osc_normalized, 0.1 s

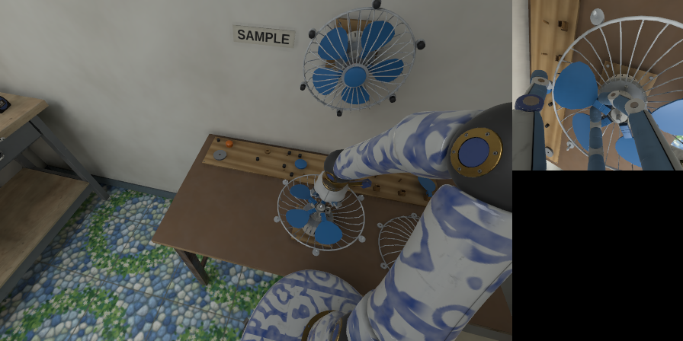R 459 41 910, 31 -8 -95, -90 29 -32, 58, tips 0 -86 146, 12 3 146, -12 3 146. Base. Camera 14 168 1547, 61 14 -78, 23 -97 0

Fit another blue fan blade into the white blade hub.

[0.000, 0.000, 0.000, 0.000, 0.000, 0.000, 0.38, 0.000, 0.000, 0.000, 0.000, 0.000, 0.000, 0.000, 0.000, 0.000, 0.000, 0.000, 0.000]
